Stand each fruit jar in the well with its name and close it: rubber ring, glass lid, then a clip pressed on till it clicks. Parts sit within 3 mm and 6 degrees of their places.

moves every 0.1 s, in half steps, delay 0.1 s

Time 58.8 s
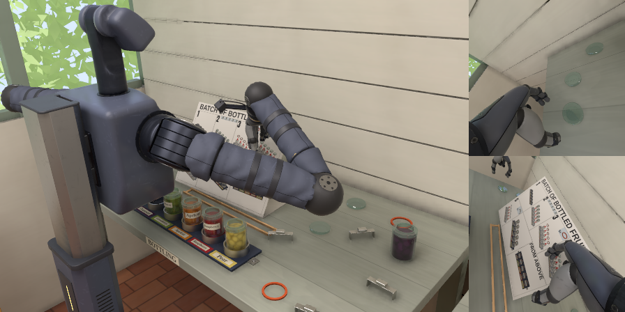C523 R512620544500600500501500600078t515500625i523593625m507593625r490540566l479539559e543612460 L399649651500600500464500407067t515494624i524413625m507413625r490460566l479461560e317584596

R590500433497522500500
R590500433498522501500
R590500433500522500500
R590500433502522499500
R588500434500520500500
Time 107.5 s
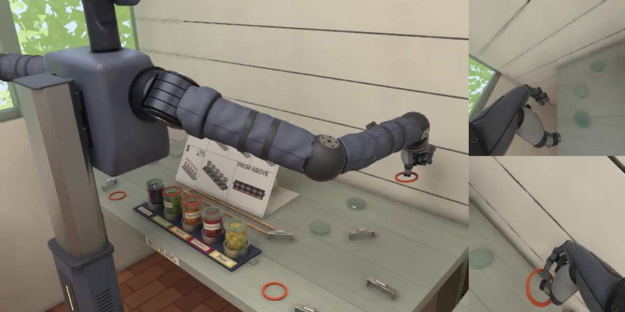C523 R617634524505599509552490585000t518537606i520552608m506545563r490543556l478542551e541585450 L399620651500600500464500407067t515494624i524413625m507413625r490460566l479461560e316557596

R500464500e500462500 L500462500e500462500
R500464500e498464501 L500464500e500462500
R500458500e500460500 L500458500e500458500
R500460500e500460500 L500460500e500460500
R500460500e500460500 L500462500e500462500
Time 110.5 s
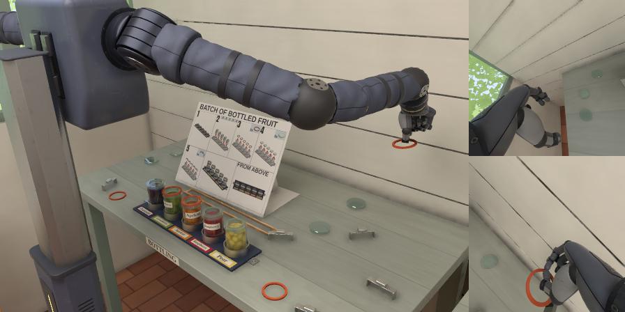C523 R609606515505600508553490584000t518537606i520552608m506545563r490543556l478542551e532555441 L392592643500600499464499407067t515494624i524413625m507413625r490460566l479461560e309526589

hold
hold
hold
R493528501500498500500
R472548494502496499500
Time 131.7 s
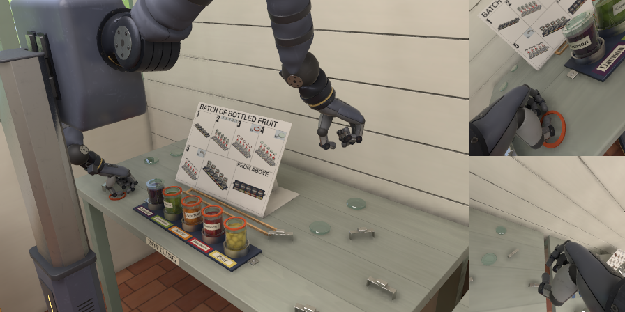C523 R554592473500600500594500533006t518532606i518562608m506543574r490540566l479539559e511476427 L395673585509599505413510452001t518465605i519441608m506457574r490460566l478461559e344563611

Lt500499501i500505500
Lt500499501i501505500
Lt500499501i501505500
Lt500498501
Lt500500499i500502498
Lt500498498i500503497m500500498r500500498l501499499
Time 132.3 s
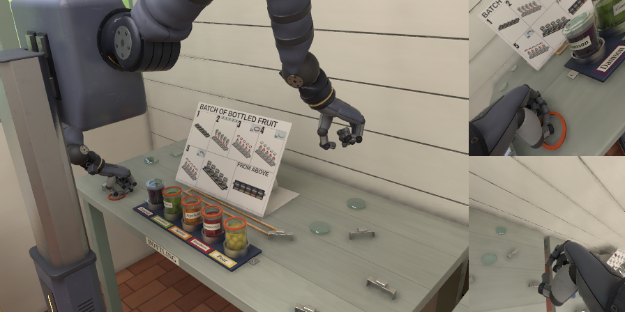C523 R555592473500600500594500533006t518532606i518562608m506543574r490540566l479539559e510476427 L395673585509599505413510452000t518463606i519447608m506457574r490460566l478461559e344563611

Lt501496498i501504497m500500497l501499498
Lm500500497r500500497
Lt501495499i501505498m500500497l500500498
Lm500500497r500499498l500500498
Lt501494498i501506497m500500497r500499498l500500498
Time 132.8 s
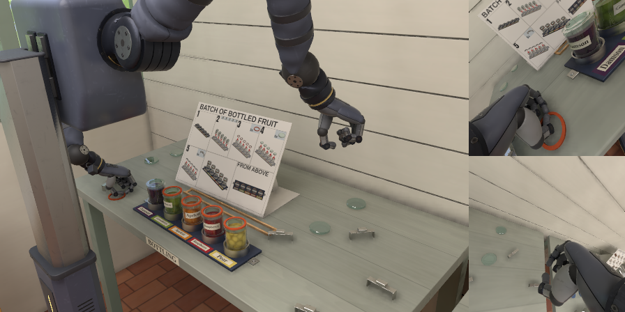C523 R555592473500600500594500533006t518532606i518562608m506543574r490540566l479539559e510476427 L395673585509599505413510452000t518463605i520447607m506457571r490460563l479460557e344563611

hold
L500494500t501493497i501507496m500499498r500499498l500499498
L500484500
L501462502499502498500t501492496i501509495m500499498r500499498l500499498
L503438498500504497500t501491495m500500498r500499498
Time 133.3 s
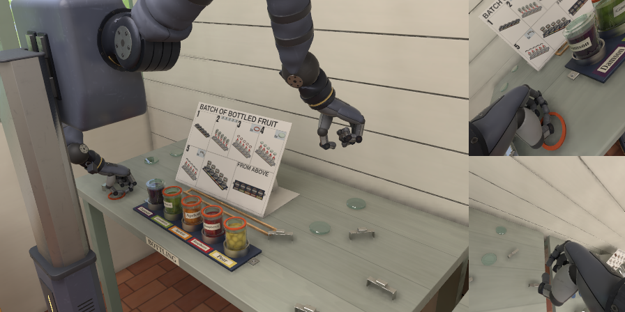C523 R555592473500600500594500533006t518532606i518562608m506543574r490540566l479539559e510476427 L395672585509599505413510452000t518462606i520447608m506456567r490458560l478460554e343562611

L511416491502508496500
L523406484502512496500t501489494i502510493m500500498r499500498l500500499
L543410474502512496500
L563420464502512493500t502488493i502512492m500499498r500500498l500499499
L576438454502512493500e527512512
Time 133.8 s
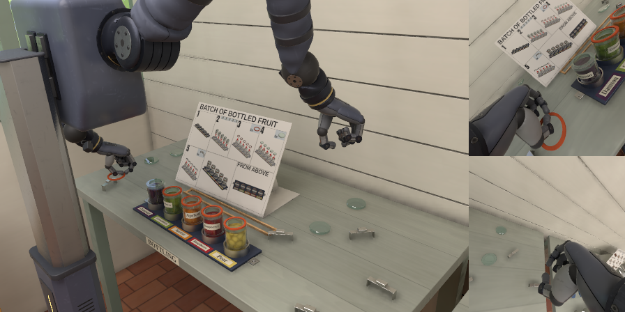C523 R554592473500600500594500533006t518532606i518562608m506543574r490540566l479539559e510476427 L401650582512599506410514459000t518462606i520447608m506456564r490458558l478459552e335549612

L585454449502512493500e550534519
L591472445502512496500
L593484443502512496500
L587498445501512494500
L576512451501512494500e583558499
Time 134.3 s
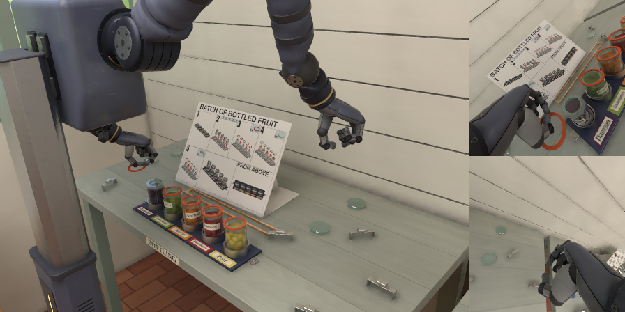C523 R555592473500600500594500533006t518532606i518562608m506543574r490540566l479539559e510476427 L424639568518598506407519470000t518462606i520447608m506455563r490458556l478458552e348559616

L553526467501510494500
L528532484
L508524494
L499508498500502500500
hold
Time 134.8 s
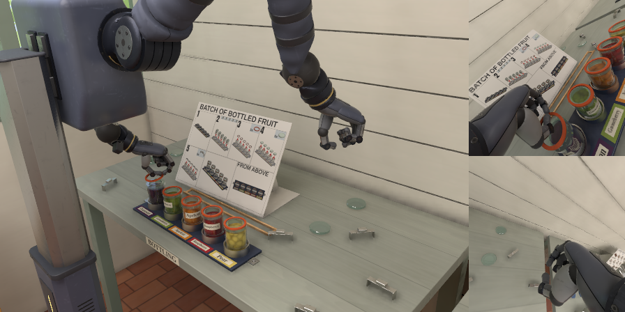C523 R555592473500600500594500533006t518532606i518562608m506543574r490540566l479539559e511476427 L437645561521598505405522476000t518462606i520447608m506455563r490458556l478458552e362570614

hold
hold
hold
hold
L500500500
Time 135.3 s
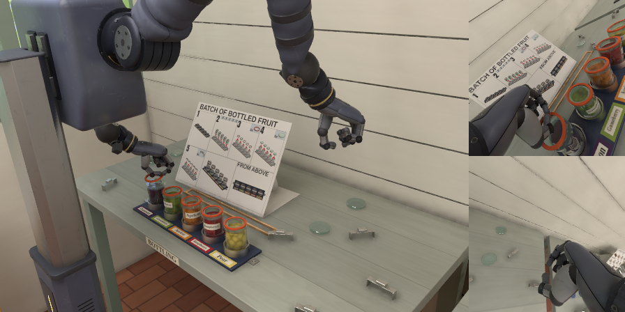C523 R555592473500600500594500533006t518532606i518562608m506543574r490540566l479539559e511476427 L436645561521598505405522477000t518462606i520447608m506455563r490458556l478458552e361570615

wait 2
L502508499494500499500
L500516497490500500500
L499518498492500499500
L500516500
L501510502
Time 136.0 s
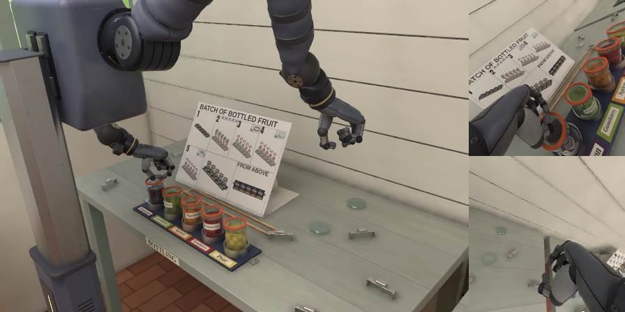C523 R555592473500600500594500533006t518532606i518562608m506543574r490540566l479539559e511476427 L436648560522598500405521476000t518462606i520447608m506455563r490458556l478458552e361570614

L503504500
L503502500
L503500500t502491495i501509494r500499499l500500499
L503500500t501497498i500503498r500500499l500500499
Lt500501500i500499500r500501500l500500501
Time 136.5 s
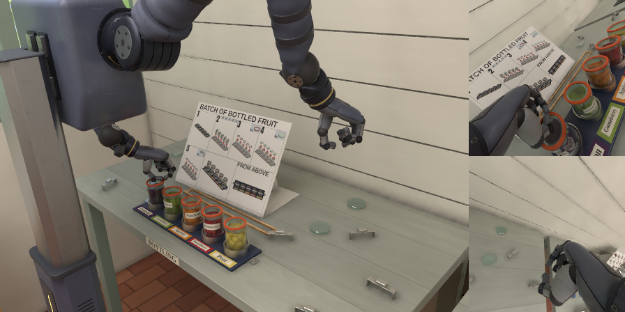C523 R555592473500600500594500533006t518532606i518562608m506543574r490540566l479539559e511476427 L437649561522598500405521476000t517462606i519447608m506455563r490457556l478458551e361570614

Lt500502500i500498500r500500501l500500501
Lt500504500i500496500
Lt500507501i500491500m500501503r500501502l500500501
Lt500504500i499493499m500501506r500501502l501503503
Lm500502507r500502506l501501503
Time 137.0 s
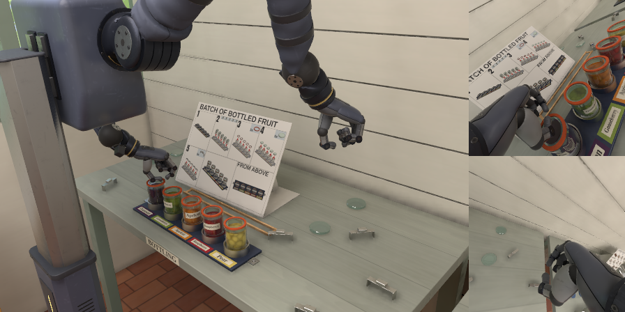C523 R555592473500600500594500533006t518532606i518562608m506543574r490540566l479539559e511476427 L437649561522598500405521476005t517468606i519441608m506455565r490458558l478458552e362570614

Lm500501507
Lm500500505l501502503
Lr500499503l501502503
Lr500500502
Lm500500501r500500502l500500502
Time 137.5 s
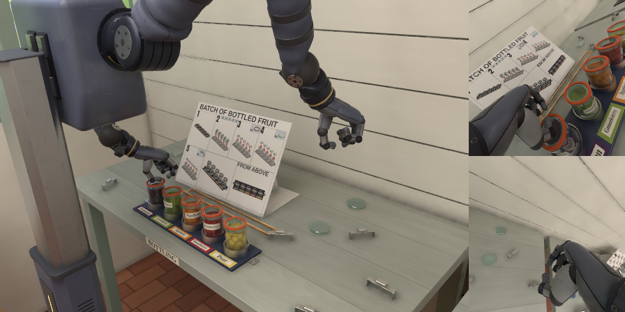C523 R555592473500600500594500533006t518532606i518562608m506543574r490540566l479539559e511476427 L437649561522598500405521476006t517468606i518438607m506456573r490459564l479462557e362570614

L500496500
L498476501r500500501
L496454508l500499501e492470516
L490442533e472446522
L483446559e448428520
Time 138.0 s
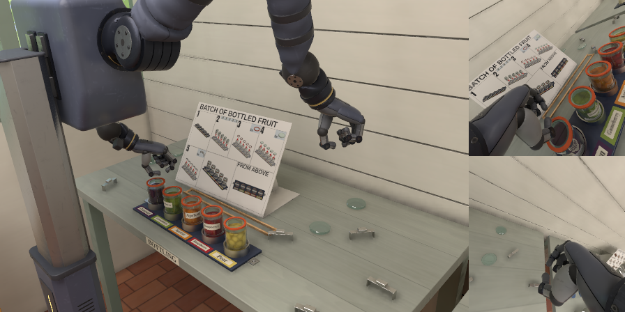C523 R555592473500600500594500533006t518532606i518562608m506543574r490540566l479539559e511476427 L437642562522597500405522476006t517468606i518438607m507457574r491460566l479461559e360568615

L476462574e436424512
L474480574
L480482556
L490476533
L497482512
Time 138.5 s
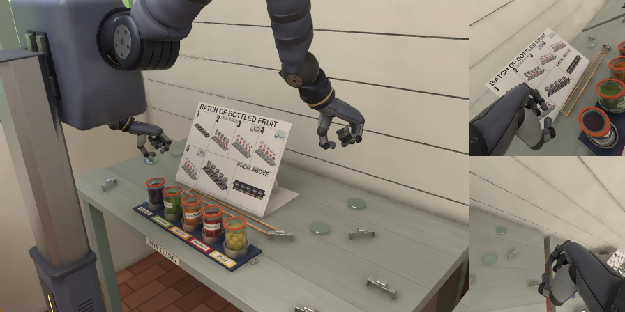C523 R554592473500600500594500533006t518532606i518562608m506543574r490540566l479539559e511476427 L431634579522598500405521476006t517468606i518438607m507457574r491460566l479461560e346550618

hold
hold
hold
hold
hold
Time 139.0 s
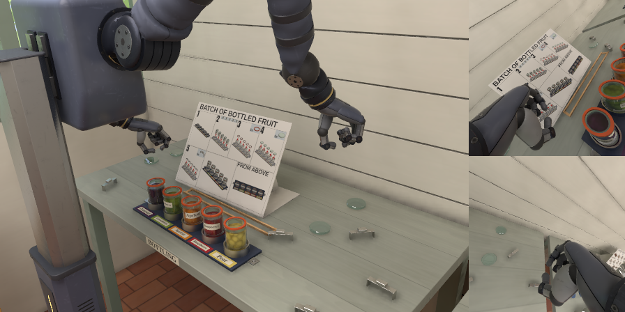C523 R555592473500600500594500533006t518532606i518562608m506543574r490540566l479539559e511476427 L431632580522598500405521476006t517468606i518438607m507457574r491460566l479461560e344548617

Lt500500502i499498503m500500501
Lt501506509i499490512m499499512
Lt501519517i499475517m498487534
Lt499537516i502464513m497459547
Lt500536508i505471505m501439537
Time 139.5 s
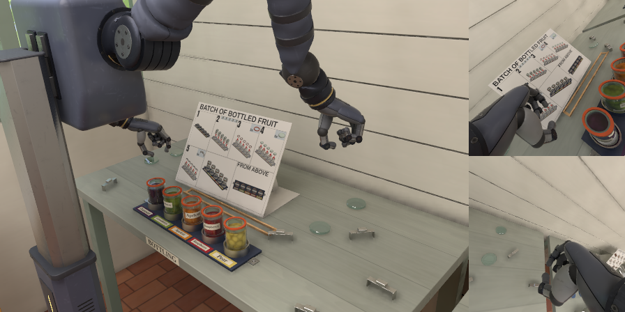C523 R555592473500600500594500533006t518532606i518562608m506543574r490540566l479539559e511476427 L431632580522598500405521476030t518480620i517420623m505452599r491460566l479461560e344548617

Lt497524500i506485500m502456516
Lt498510497i505493498m502474501
Lm501491499
hold
hold
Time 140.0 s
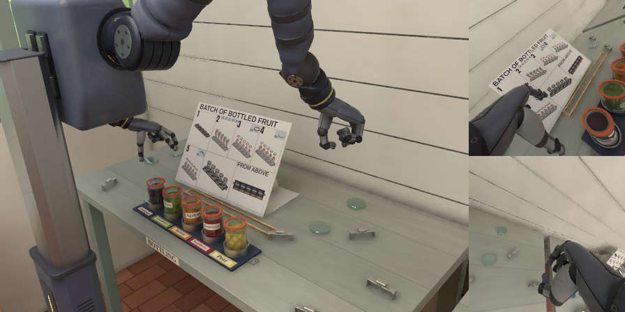C523 R555592473500600500594500533006t518532606i518562608m506543574r490540566l479539559e511476427 L431632580522598500405521476096t515512623i524398625m506394625r491460566l479461560e344548617

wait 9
L498526507500494503500t500496501i500499500m500502500
L493552521499484506500t500489502i500508500m500510500
L485562549501478507500i500510500m500512500
L476558577501472507500t499492501m500511500e503504500
L470544595499470508500t499495500i500502499m500505500
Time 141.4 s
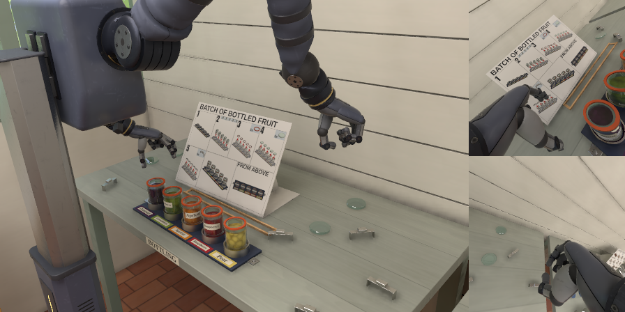C523 R555592473500600500594500533006t518532606i518562608m506543574r490540566l479539559e511476427 L429641585519598502408518466085t516504624i524406626m506402625r491460566l479461560e346551617

L467528601499470508500
L467516604499470508500t500487501i500505501m500506500r500500498l500500498
L465510605499470508500t500499500i500501500m500501500r499500500l500501500
L467504607497470510500i500499500
L467502607496470508500l500500501e495474504
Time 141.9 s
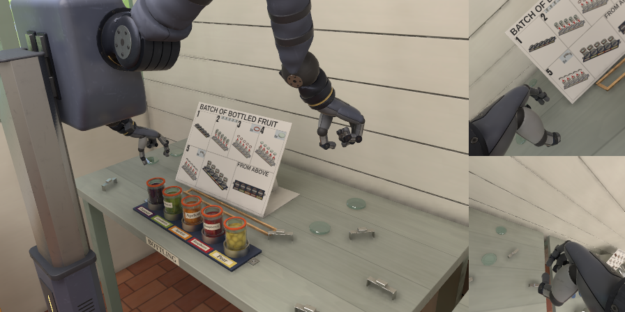C523 R555592473500600500594500533006t518532606i518562608m506543574r490540566l479539559e511476427 L420649612510599504420511442067t515493625i524411626m506411625r490460565l479461558e342547617

L468504609496470508500r500500501e498480504
L468508606496470508500e500488503
L469520597498470507500e513498507
L473532586496474505500
L481540558496480505500
